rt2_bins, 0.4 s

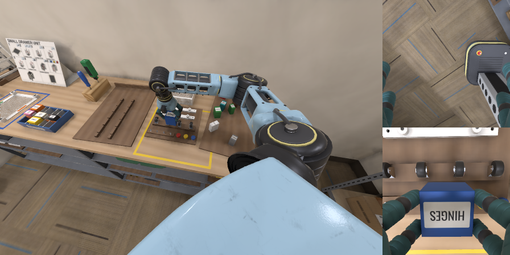R 499 -261 929, 10 -14 -99, -80 -60 0, 48, tips 19 -31 131, 19 33 131, -19 33 131, -19 -32 131. L 377 426 1142, 0 0 -100, 0 -100 0, 112, tips 19 66 131, 19 -66 131, -19 -66 131, -19 66 131. Base. Head -41 53. Camera 108 -49 1399, 45 -40 -80, -66 -75 0

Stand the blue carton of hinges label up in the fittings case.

0 128 128 128 128 128 128 179 128 128 128 128 128 128 128 128 128 128 128 128 128 128 128 128 128 128 0 128 128 128 128 128 128 128 128 128 128 128 128 198 185 128 128 128
